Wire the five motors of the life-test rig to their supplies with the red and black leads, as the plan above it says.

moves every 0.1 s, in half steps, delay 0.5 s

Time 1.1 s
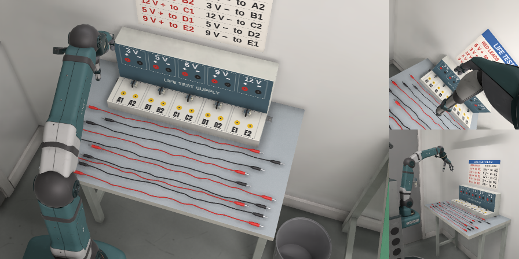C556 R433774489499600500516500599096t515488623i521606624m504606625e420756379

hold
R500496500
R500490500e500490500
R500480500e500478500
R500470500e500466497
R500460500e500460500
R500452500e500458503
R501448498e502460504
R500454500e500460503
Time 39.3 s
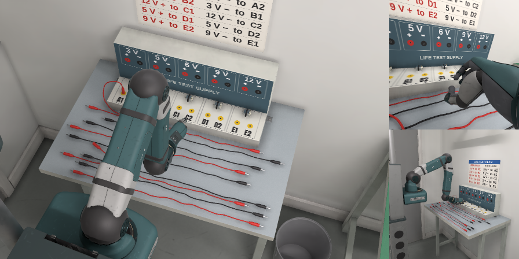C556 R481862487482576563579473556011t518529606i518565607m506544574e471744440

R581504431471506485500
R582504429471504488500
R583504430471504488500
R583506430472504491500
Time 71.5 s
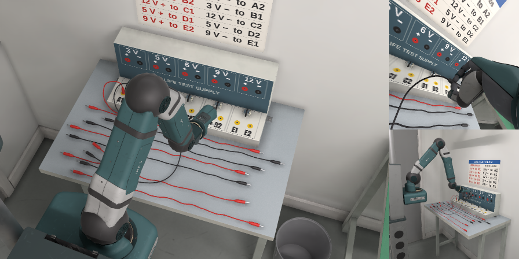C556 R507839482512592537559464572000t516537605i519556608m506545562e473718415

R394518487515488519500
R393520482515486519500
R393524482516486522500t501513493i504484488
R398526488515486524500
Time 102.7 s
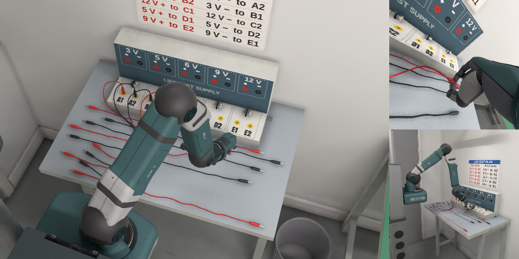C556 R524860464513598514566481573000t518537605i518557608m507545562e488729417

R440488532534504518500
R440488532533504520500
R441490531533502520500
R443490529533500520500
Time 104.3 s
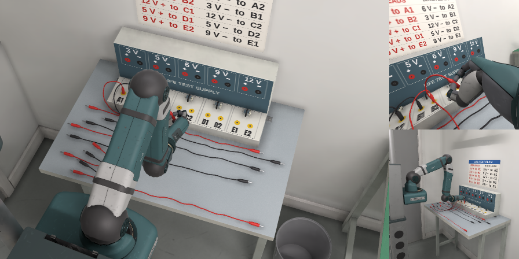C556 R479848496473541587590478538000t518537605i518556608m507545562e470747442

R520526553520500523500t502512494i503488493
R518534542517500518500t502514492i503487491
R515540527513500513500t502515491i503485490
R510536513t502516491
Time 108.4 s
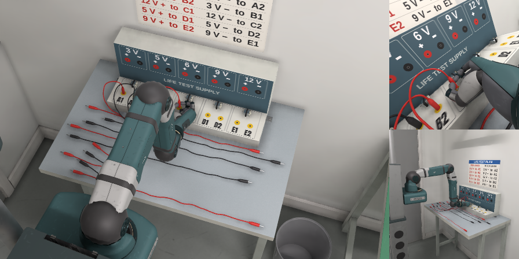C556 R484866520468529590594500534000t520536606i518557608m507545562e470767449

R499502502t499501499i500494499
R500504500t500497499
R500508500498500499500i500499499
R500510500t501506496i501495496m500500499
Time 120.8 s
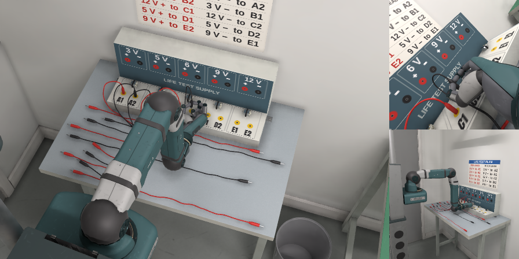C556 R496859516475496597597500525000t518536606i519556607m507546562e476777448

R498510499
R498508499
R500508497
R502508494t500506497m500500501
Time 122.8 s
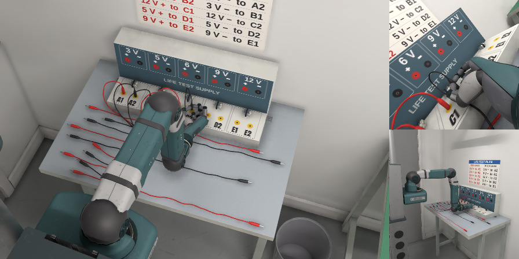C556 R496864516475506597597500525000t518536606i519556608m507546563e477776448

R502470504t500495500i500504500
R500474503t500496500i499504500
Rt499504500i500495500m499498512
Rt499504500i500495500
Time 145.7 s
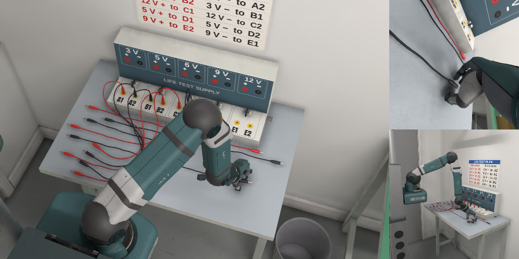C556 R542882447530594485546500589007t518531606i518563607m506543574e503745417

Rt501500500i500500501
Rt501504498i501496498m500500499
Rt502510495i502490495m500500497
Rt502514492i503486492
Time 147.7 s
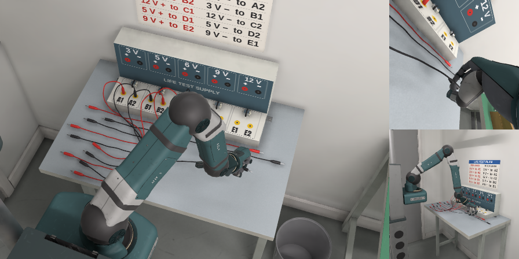C556 R540865451528596494554490584000t518536605i518557607m507544563e495732413

R490494533531516509500t500506497i501493495
R490492533533514510500
R490492533533514510500
R489494532533512513500i501492495
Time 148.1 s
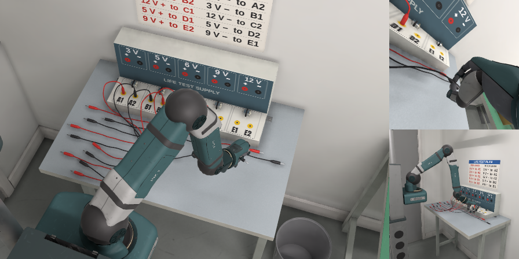C556 R537861460522596515567474569000t518537606i519557608m507545562e493732416

R487494533533512513500
R487494533533510513500
R490492533533510513500
R489494532535510514500
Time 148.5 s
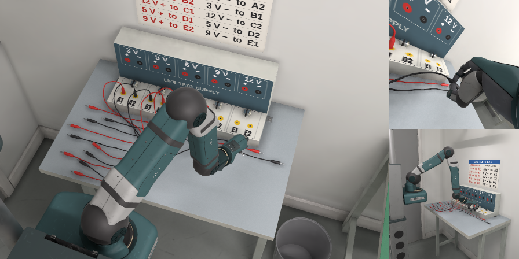C556 R535860467519593532576465556000t518537606i519557608m507545562e493735419

R489494532533508515500
R489496532532506514500
R489496532532506514500
R490496533533504515500t501506498
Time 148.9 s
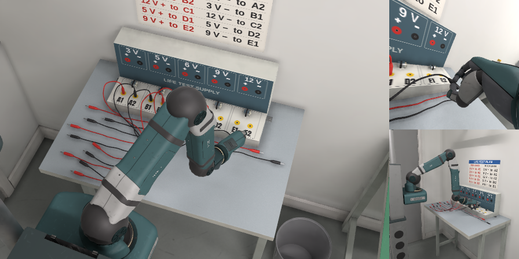C556 R533858475515584553583461539000t517536606i518557608m507545562e493739423

R490496533532504517500
R490498533532504517500
R490498533534502518500
R489498532534502518500
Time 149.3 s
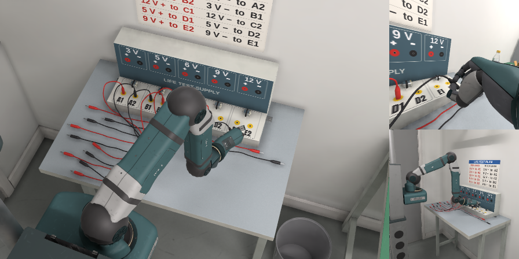C556 R530856482510570571589462524000t517536606i518557608m507545562e493745427

R489496532531500519500
R489496532531498519500
R490496530531498519500
R490500530531498519500
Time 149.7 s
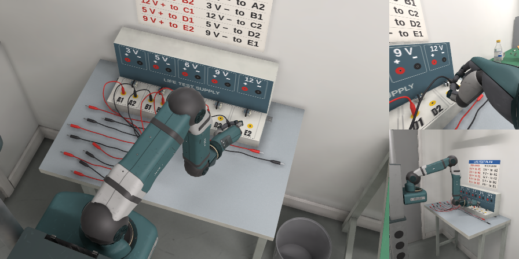C556 R528854490505551586594469513000t518536606i518557608m507545562e493751431

R491502531531496519500
R493506530528496519500
R492512527525496517500
R493522522519496515500
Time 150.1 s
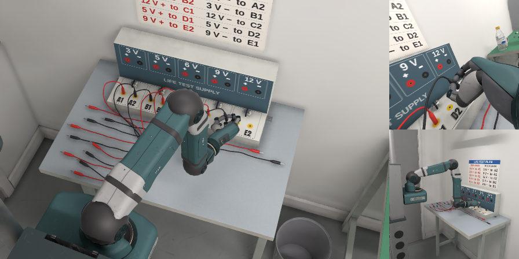C556 R526853497500529596598480506000t518536606i518557608m507545562e492758436

R497528518514496511500
R500528507508498506500
R500522500
R501512498
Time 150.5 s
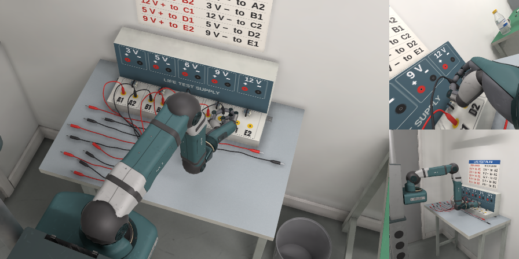C556 R523852504495506600600493506000t518536606i518557608m507545562e490767439

hold
hold
hold
hold
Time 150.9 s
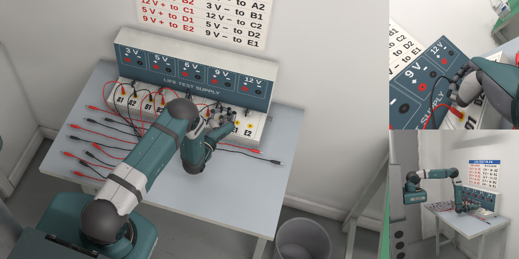C556 R522857508492494600600500508000t518536606i518557608m507545562e490776441

R500508500488500496500
R500514500479500491500
R500514500485500493500
R500512503494500498500
R500510503
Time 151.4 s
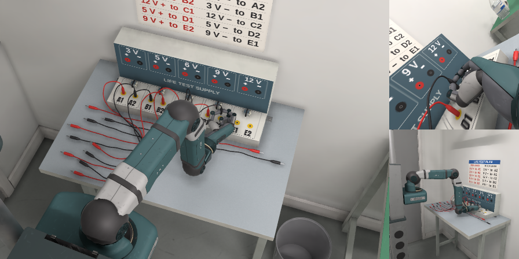C556 R522859508492495600600500508000t518536606i518557608m507545562e490777442

R499508502
R500506497
R499506494
hold
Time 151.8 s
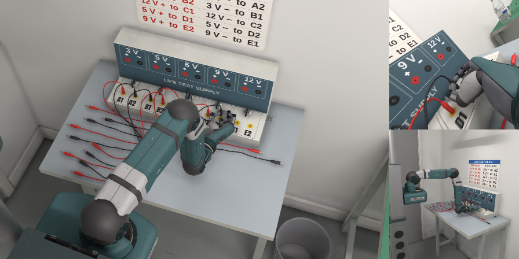C556 R522862508493505600600497508000t518536606i518557608m507545562e490776441

hold
R500502500
hold
Rt500506497i502491494
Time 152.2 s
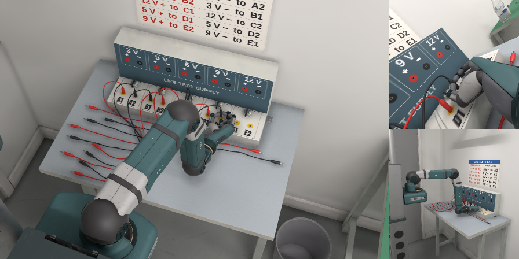C556 R522863508493505600600497508000t518536606i519557608m507545562e490777441

Rt500508496i502490493
Rt500510495i502489492
Rt500511494i503487491
R500500500497500500500t500510495i501489492
R502502501490500500500i498490493
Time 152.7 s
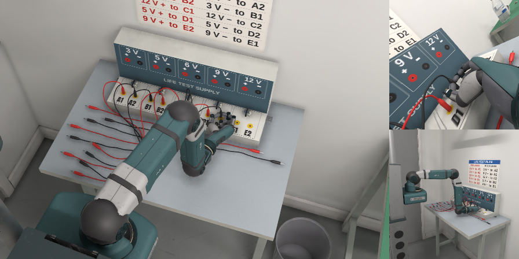C556 R522864508493505600600497508000t518536606i519557608m507545562e490778441

R501508498482500501500t501512494i501488492
R500510497478500503500t502514493i502486491
R500508500479498501500t502512494i503488492
R498504499484498501500t500504498i501496497
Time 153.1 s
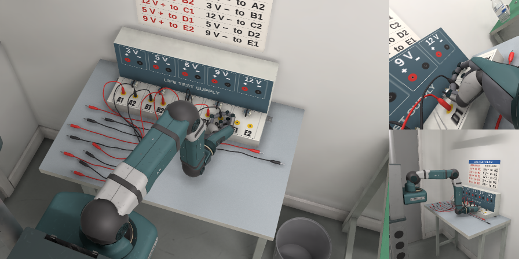C556 R522864508493506600600497508000t518536606i522556607m507545562e490778441

R498498499t499499500i500501500
R499484502t499496500i500503500
R502470504t500495500i500504500
R502476504
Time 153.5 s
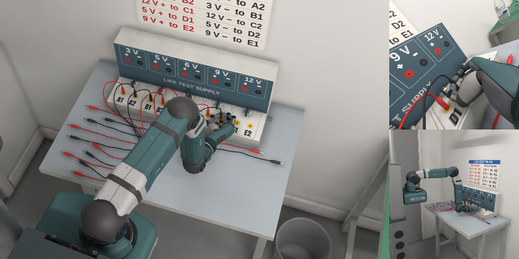C556 R522865508492518598600499508000t517536606i519556608m507545562e490773441

Rt501504500i500495500m500499512
Rt500504500i500495500
Rt500504500i500495500
R500502500t500503500i501495500
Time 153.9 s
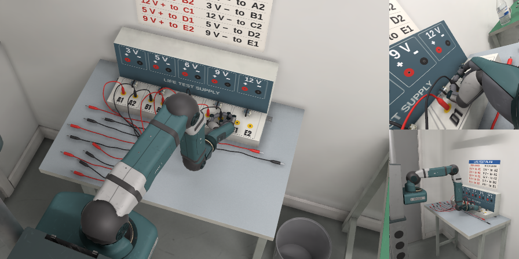C556 R522863508492523597600500509003t517534606i518559608m507545562e489769440

hold
R500506500t501500498i501497498
R500510500t501508495i502491494m500500497
R500514500t502515491i503486490
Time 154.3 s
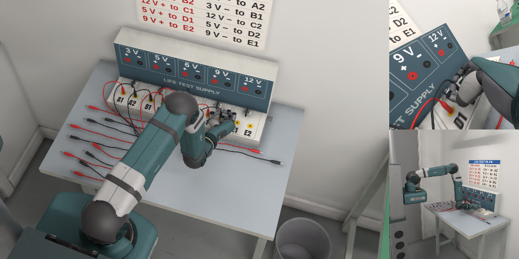C556 R523862508492523597600500509000t517535606i519556608m507543573e489766440

R500518500t501518490i502484489m500500497
R500522500m500500497
R500524500m500500497
Rm500500497
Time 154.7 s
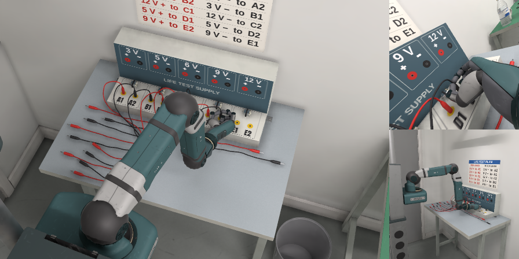C556 R522862508492523597600500509000t518535606i520554608m507544574e489767440

R500520497499500502500t501516491m500500498
Rt500510495i502491493m499500500
R498516499t499500500i500503499m500500504
R498512499t498492502i498512501m500500502
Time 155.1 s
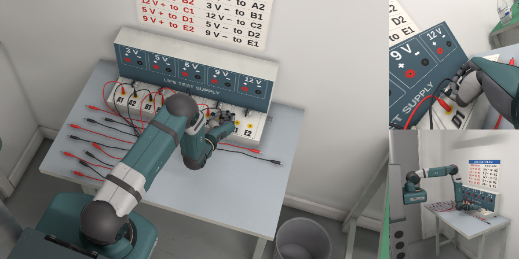C556 R523864508492522597600499509000t519537605i520553607m507544570e489769440

R500508497t497492501i498513501m500500502
R500494500t497491502i498511501m500500502
R498486499t499495501i499504500
R500490500t500498501m500500503
Rt500501500i500498500
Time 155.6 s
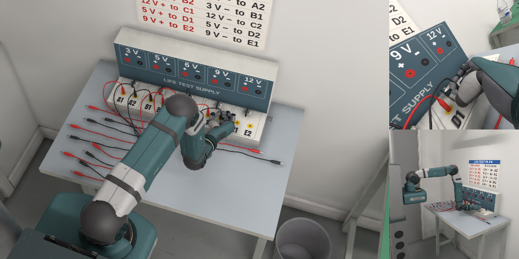C556 R523864508492522597600499509000t520537605i519554607m506544569e489769440

hold
Ri500499500
hold
hold
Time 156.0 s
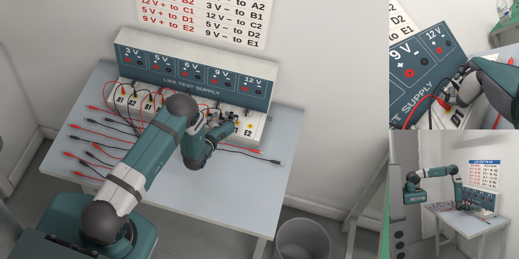C556 R522864508492523597600500509014t517527607i517568608m506544572e489768440

R502492484498502499500t500501499i500498499
R505486466495504496500t501503498i501496498m500500498
R514484458489504492500t500501499i500498499m500500501
R522490461481504485500t501500501i500501501m500500501
R525494467473502482500t500499501
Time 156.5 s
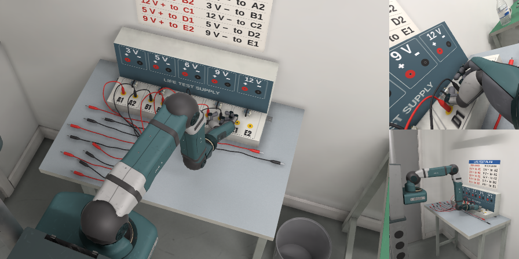C556 R523863508492523597600500509012t517528607i517566608m506544574e489768440

R526496469472500481500
R528498473470498480500
R528500476469498481500
R529500479469496484500
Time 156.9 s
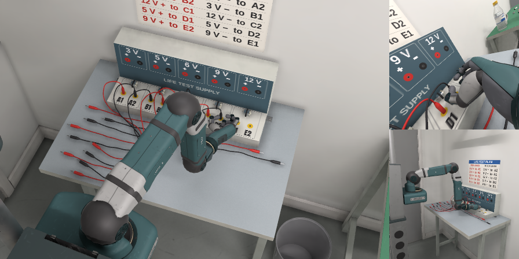C556 R525861501495529596600496506009t517530605i518564607m506543574e492762437

R530502477469496484500
R530500477469494481500
R530502477468494483500
R530500477469492484500
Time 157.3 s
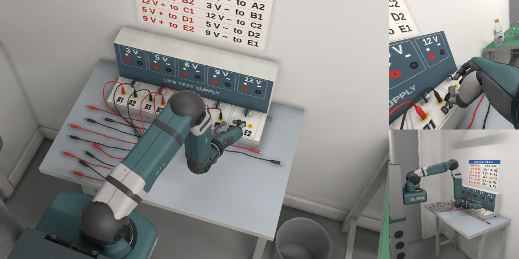C556 R530861495500547589598485508011t517529606i518565608m506544574e494757434

R530500477469492484500
R530500477468490486500
R529502479468490486500
R531502479470488487500
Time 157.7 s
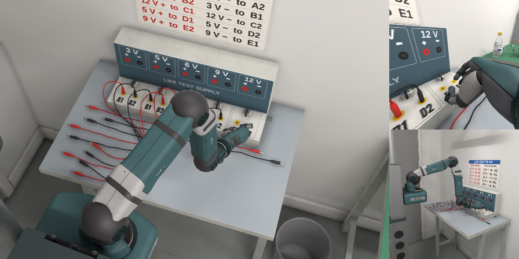C556 R536862490504565575595475516011t517529606i518565608m506544574e495751429

R531502476468488489500
R533502477468488489500
R533502477468486489500
R530504477468484489500
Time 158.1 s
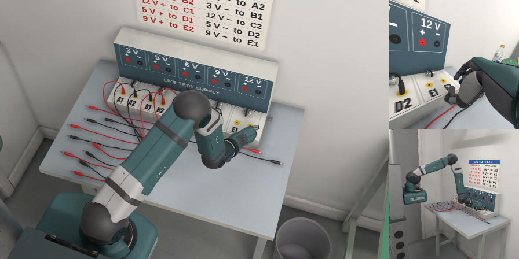C556 R543863484508581558591470529011t517529606i518565608m506544574e497746425

R531504476470484490500
R531502476470484490500
R530502477469482491500
R533504477470482493500
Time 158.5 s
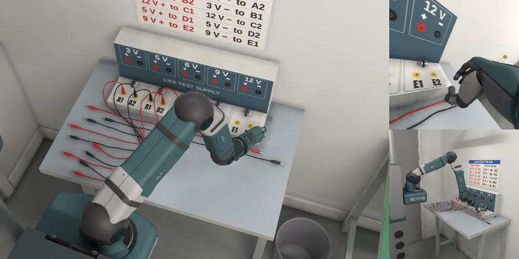C556 R549864479512591539585470544011t517529606i518565608m506544574e498743421

R533506477470482493500
R530506477472480494500
R530508477472480494500
R529516479474480495500
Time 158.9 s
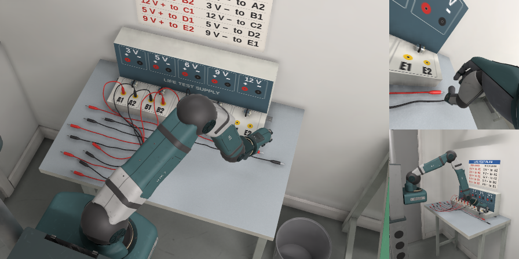C556 R556865473516597519576476560011t517529606i518565608m506544574e499742418

R527524481478482496500
R521534486484488498500
R513540490490492497500
R505536494494494498500
